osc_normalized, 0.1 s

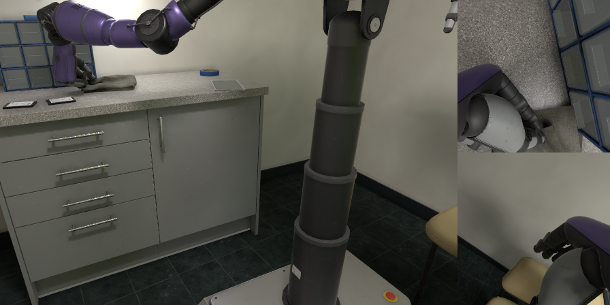R 661 75 1198, 0 0 -100, 100 0 0, 168, tips 26 -19 216, 37 182 218, 7 183 219, -22 184 213, -49 181 180. L -535 1027 954, 68 50 -54, 60 3 80, 0, tips 23 -70 218, 29 -93 220, 12 -79 110, -18 -75 98, -39 -73 89. Camera -663 -636 1231, 43 82 -39, 89 -46 0

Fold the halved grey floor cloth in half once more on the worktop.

[0.000, 0.000, 0.000, 0.000, 0.000, 0.000, -1.00, 0.000, 0.000, 0.000, 0.000, 0.000, 0.000, 0.000, 0.000, 0.000, 0.000, 0.000, 0.000, 0.000, 0.000, 0.000, -0.005, 0.004, 0.016, 0.000, 0.000, 0.000, 1.00, 0.000, 0.000, 0.000, 0.000, 0.000, 0.000, 0.000, 0.000, 0.000, 0.000, 0.000, 0.000, 0.000, 0.000, 0.000]
